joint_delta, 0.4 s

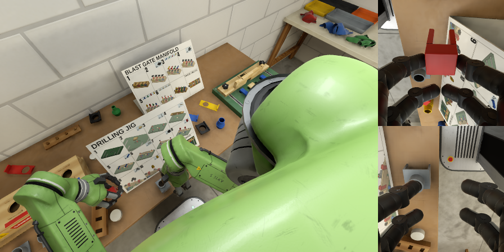R joints -29 -68 63 114 138 134 -21, 223 -80 160, -1 15 -99, -100 -5 0, 44, tips 19 -30 146, 18 30 147, -18 30 146, -18 -30 146. L joints -4 -46 64 100 132 156 -54, 332 106 179, 0 -29 -96, 100 0 0, 27, tips 18 21 146, 18 -22 147, -18 -8 142, -18 9 143. Torso joints 847. Base. Camera 82 -44 818, 40 -31 -86, -61 -79 0

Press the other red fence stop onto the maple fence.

R494504503495497503504499t500500500i500500500m500499500r500500500 L506500502496501500494485t500491497i500513496m500499501r500500500 B460421498
